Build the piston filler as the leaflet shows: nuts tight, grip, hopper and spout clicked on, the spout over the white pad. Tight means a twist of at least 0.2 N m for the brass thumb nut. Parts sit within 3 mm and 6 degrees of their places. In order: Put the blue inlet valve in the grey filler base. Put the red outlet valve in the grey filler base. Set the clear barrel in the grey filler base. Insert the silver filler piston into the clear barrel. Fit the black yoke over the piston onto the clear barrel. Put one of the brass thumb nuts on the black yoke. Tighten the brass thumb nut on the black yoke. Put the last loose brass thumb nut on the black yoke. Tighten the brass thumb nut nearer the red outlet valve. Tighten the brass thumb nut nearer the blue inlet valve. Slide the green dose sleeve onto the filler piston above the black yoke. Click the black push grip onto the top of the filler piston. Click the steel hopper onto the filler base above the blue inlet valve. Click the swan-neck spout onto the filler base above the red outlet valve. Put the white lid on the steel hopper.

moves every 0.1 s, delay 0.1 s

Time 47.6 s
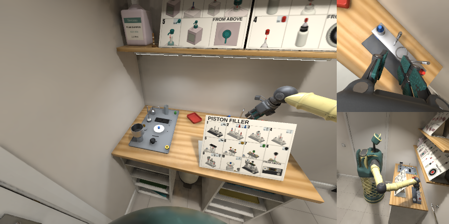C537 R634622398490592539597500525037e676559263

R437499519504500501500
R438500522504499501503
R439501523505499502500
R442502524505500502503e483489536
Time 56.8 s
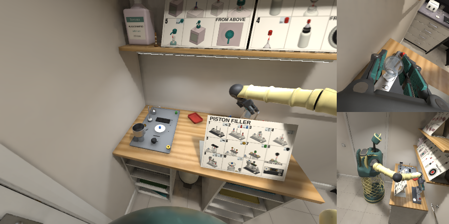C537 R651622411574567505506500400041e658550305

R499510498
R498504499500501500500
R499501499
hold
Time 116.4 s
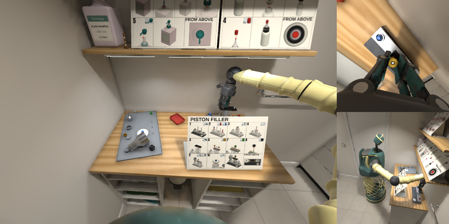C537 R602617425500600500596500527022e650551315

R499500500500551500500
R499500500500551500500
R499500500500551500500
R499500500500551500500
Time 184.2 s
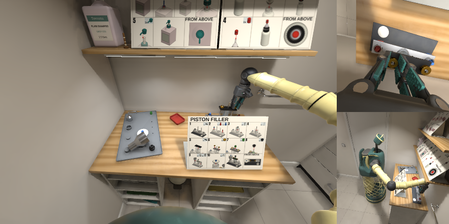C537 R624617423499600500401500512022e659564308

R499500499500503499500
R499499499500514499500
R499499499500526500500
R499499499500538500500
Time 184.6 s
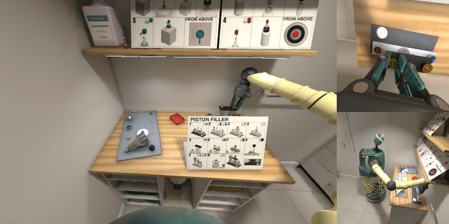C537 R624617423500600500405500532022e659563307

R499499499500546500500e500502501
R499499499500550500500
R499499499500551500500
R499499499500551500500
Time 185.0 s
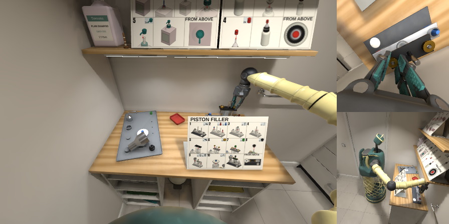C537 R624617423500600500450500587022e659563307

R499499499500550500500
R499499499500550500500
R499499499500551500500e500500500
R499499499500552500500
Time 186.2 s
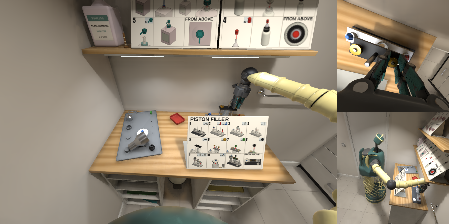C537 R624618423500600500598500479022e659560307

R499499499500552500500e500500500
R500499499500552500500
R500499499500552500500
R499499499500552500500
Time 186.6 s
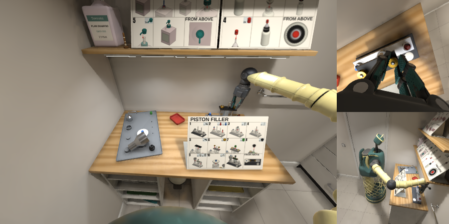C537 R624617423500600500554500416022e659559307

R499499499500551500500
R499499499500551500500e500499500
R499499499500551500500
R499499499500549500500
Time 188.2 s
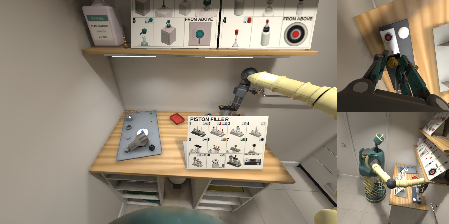C537 R624618423500600500442500419031e658557307

R499500499500477500500e501505500
R500500499500469500500
R500500500500470500500
R499499500500476500505
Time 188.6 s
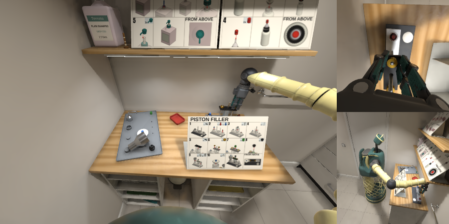C537 R624618422500600500478500402031e658558307

R495494500500486500500
R489489501500494500500
R477490503
R465495503
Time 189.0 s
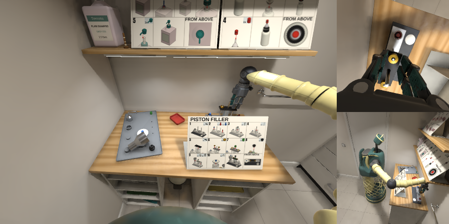C537 R620615423500600500492500400036e657557309

R460499503
R460500503500501500495e489499513
R470503502e492502510
R481509502500500500500
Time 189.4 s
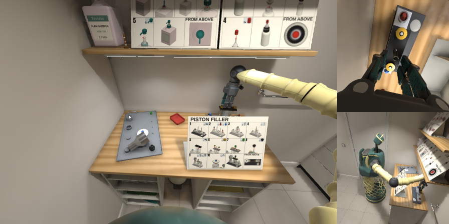C537 R605615424500600500491500400031e653556313

R491509502500494500500
R496504500500485500500
R499499499500476500500
R500498499500469500500
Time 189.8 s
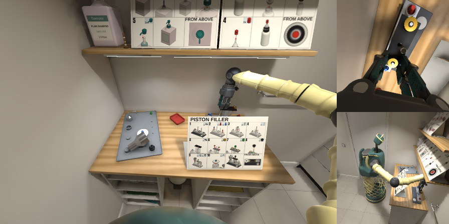C537 R602618425500600500512500401031e652557315

R500499500500470500500
R499500500500475500469
R499500500500485500500
R500499499
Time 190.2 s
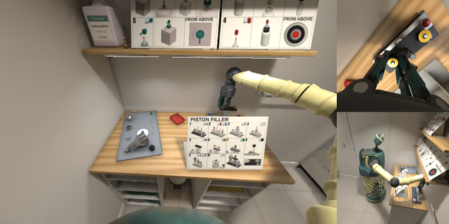C537 R602618425500600500546500411022e652557315

R500499499500499500500
hold
R500499499500507500500e502504498
R500499499500515500500
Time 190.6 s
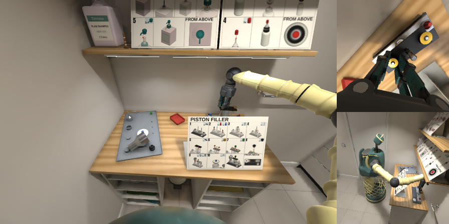C537 R602618425500600500545500410022e652558315

R500499498500526500500
R500499498500534500500
R500499498500538500500
R500499499499540500500
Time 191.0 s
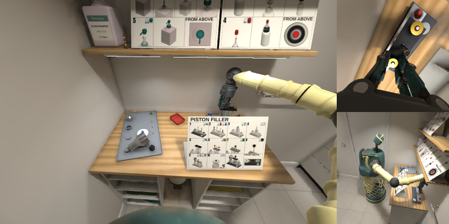C537 R602618425500600501503501400022e652557315

R500499499499540500500
R500499499499540500500e500499499
R500499499500536500500
R499499499500529500500
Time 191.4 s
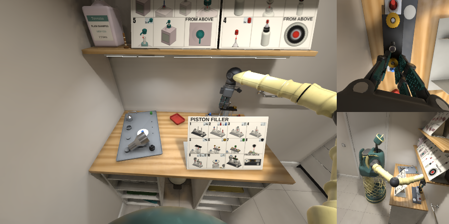C537 R602618425500600500458500409022e652556315

R499499499500520500500
R500499499
R499499499
hold
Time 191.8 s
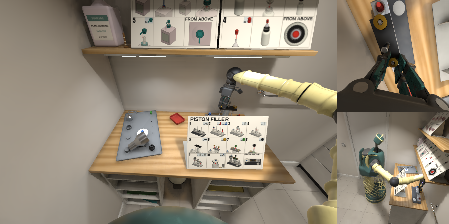C537 R602618425500600501439500421022e652555315

R499499499499501500515
R499499499499501500509
hold
hold
hold
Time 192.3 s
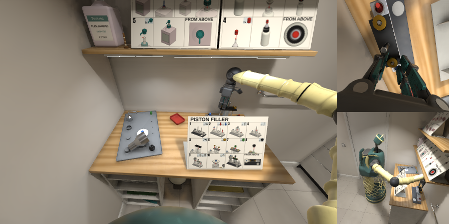C537 R602618425500600500438500421031e651555315

R500493500
R500483499
R495481500500498499500
R489487503500496499500
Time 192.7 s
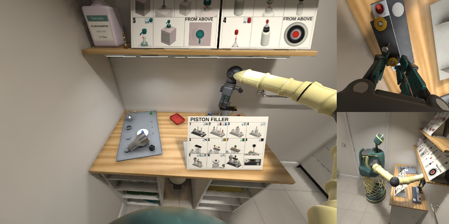C537 R602613425500600500439500421031e651553315

R480498506498493498500
R471507507497488496503
R460513508497483494500e474500526
R450514508497479492503e467503532
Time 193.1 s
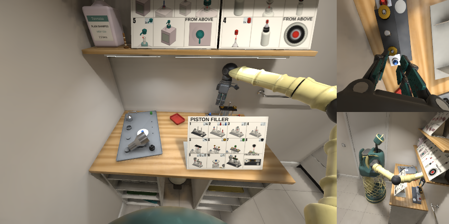C537 R594613427503600498448500415034e646552320

R442513509497475491500e460498534
R439513509497474490500e456495533
R438511507498474490500e456495530
R438511505500473489505e455496528
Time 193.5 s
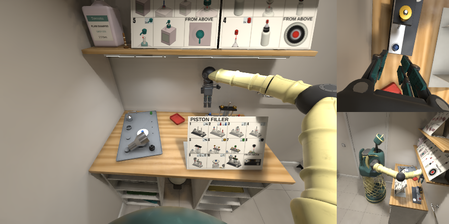C537 R568620431519598497485500401037e625551337

R438511506501473489500e455496525
R439511508502473490500
R439512509503473491500
R439513508503474491504
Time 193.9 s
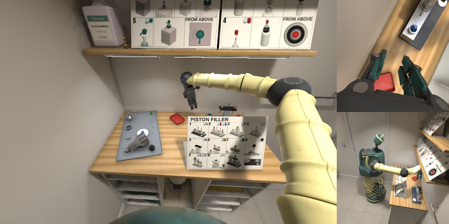C537 R541625434534594509526500403042e605549348

R438512509505474491500
R440512509506474491500
R440511508507473492500e460502512
R439511509507473493500e462504510
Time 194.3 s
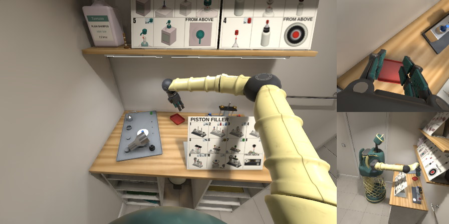C537 R515630438539587529561499421046e585549354

R439511509508474494500
R439512510509474495500
R439512511509473495500
R440512512510474496500
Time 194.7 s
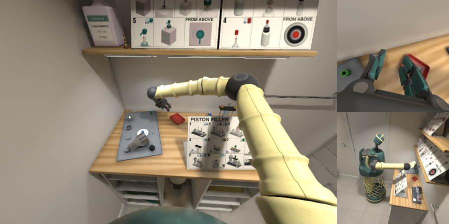C537 R492635442533580550584499446046e572550357

R445511513510476498500
R451510514509478499500
R465508512506484500500
R479507508504490500500
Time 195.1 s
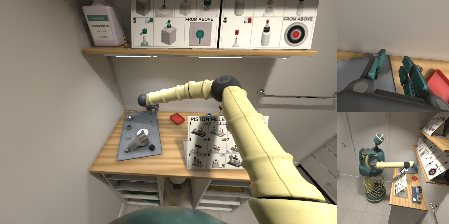C537 R465640448514570570598499482046e557555359

R490505506503495501500
R495503503501498501500
hold
hold
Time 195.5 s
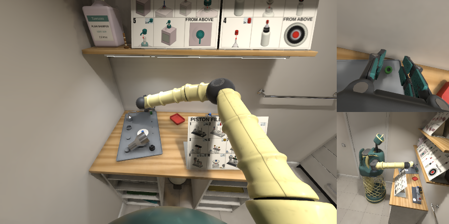C537 R461642450509569572599500488046e555556359

hold
R500500501
hold
R500507501
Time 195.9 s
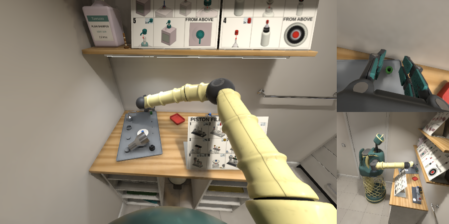C537 R461642450509569572599500488046e555556359

R501516502501500500500
R500520503
R499517502
R499509500
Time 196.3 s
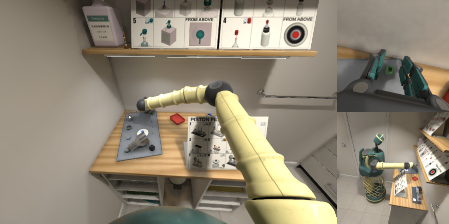C537 R461649451509568573599500488046e554561360

hold
hold
R500500500500500500483
hold
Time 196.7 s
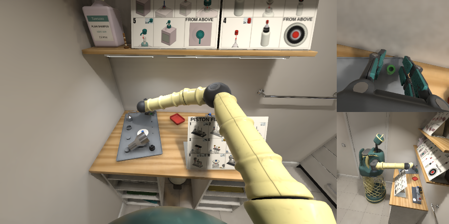C537 R461650451509568573599500488046e554561360

R499500499
hold
R500500500500500500482
hold
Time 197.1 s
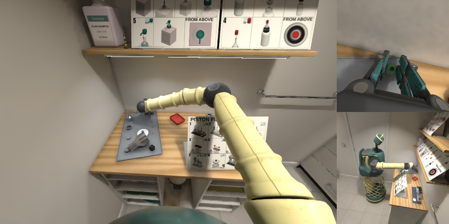C537 R460650451509568573599500488025e554561360

hold
hold
R500497499
R500490499
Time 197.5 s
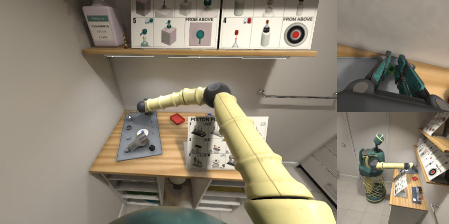C537 R461650451509568573599500488020e554561360

R500483499
R500482500
R499485500
R499492500
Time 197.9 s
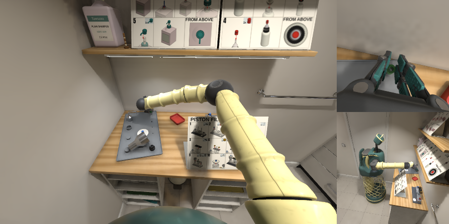C537 R460643451508568573599500488020e555557359

hold
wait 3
R500500501
R501500501
hold
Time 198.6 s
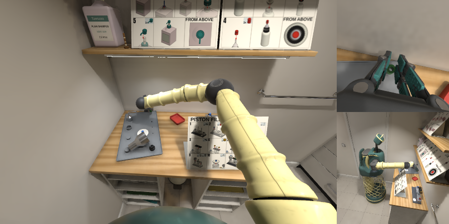C537 R460643451509568573599500488020e555557359

hold
R511495497500501500500
R523490494500503500500
R539485491500505500500
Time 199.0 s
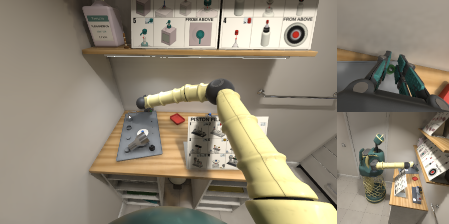C537 R464641450509568573599500487020e560555359

R550483489500506500500
R557482489500507500500
R560482490500508500500
R562483490499509499500
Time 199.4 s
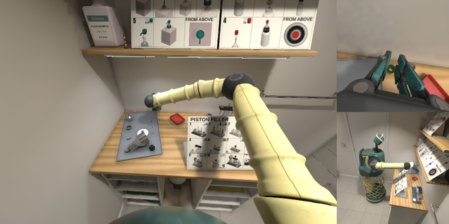C537 R485634446515567572598501478020e578547355

R562483489499509499500
R563481490500509499500
R563479491500509500500
R564480491500509500500
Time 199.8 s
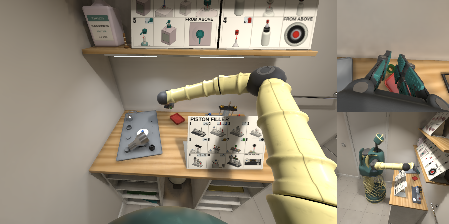C537 R512626441525567570594500467020e598539347

R563483490500509499500
R561483491500509499500
R560482491500509500500e540493476
R562482490500509500500e541495474
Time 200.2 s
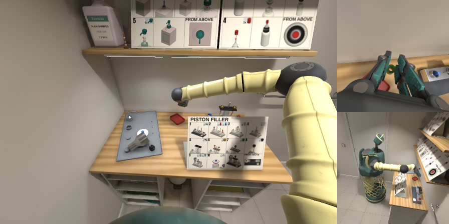C537 R539618437533567567589501455020e616535337

R564482490500509499500
R563481490500508499500
R560481490500508499500
R560481489500509499500
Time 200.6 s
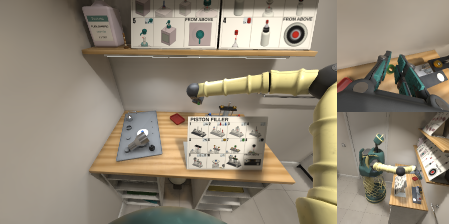C537 R566610433541566563583501445020e633533325

R562481489500509500500
R563481489500509500500
R562482490500509499500
R557485492500508499500e525505474
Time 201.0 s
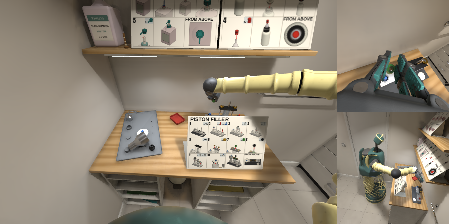C537 R593603428548566557576501435020e647532311

R549489494500507499500
R536494495500505499500
R523499496500503499500
R511501497500502500500
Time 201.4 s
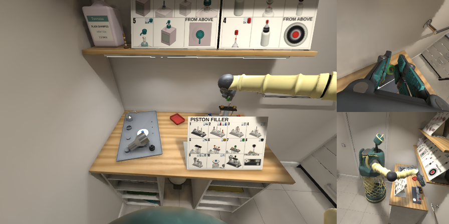C537 R612599426553566553570501428020e654534303

R506501498
hold
hold
R498499501
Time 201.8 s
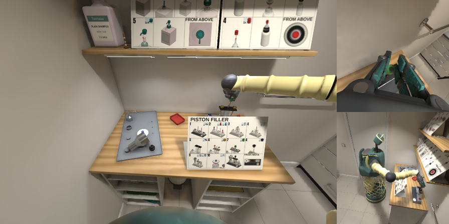C537 R614599425554566552569501427020e655535302

hold
hold
R499500499
hold
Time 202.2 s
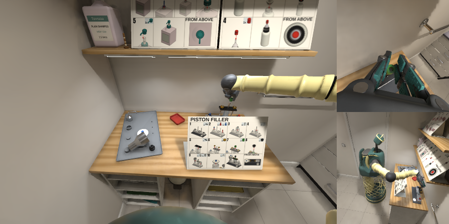C537 R614599425554566552569501427020e655534302

R498500499
hold
hold
hold
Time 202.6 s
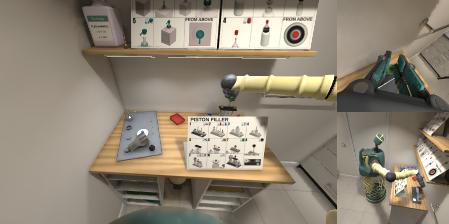C537 R614599425554566552569501427020e655534302

R500502499
R500503498500501499500
R500502498
hold
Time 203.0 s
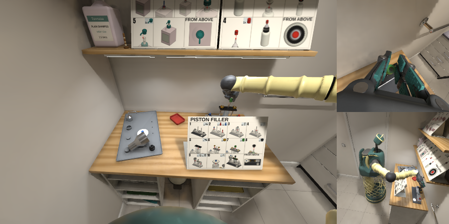C537 R614600424555566551568500427020e654535303

hold
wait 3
R500499501
hold
hold
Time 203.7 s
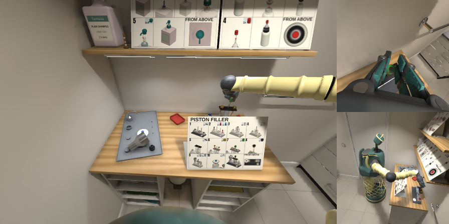C537 R614600425555566551568500427020e654535303

hold
R499503499500499501500
R499506499
R499511500
R499516500
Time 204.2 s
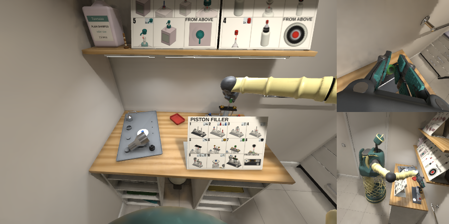C537 R614603425554566552569501427020e655536303

R499522500
R500524500
R500521500
R499516500
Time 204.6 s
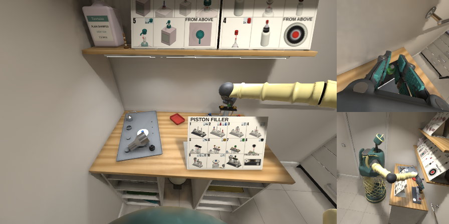C537 R614613425554566552569501427020e654539305

R499508500
hold
hold
R500500500500500500515
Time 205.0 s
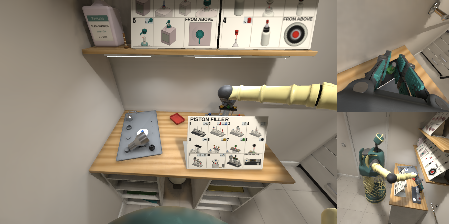C537 R614615425554566552569501427020e654540306

R500500500500500500514
R500500499
hold
R499494499
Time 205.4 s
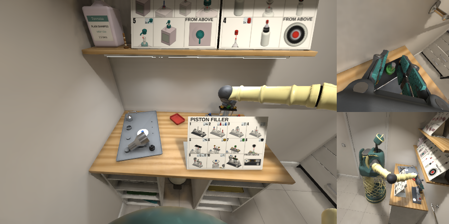C537 R614615425554566552569501427034e655540305

R499483499
R496478497
R491480494
R480485489499499500500
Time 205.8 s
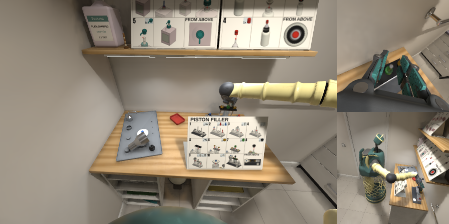C537 R613608423554566552569501427034e655537304

R467489484499498500500
R454492482499496501500
R444496484499496501500e484493516
R437499486499495501505
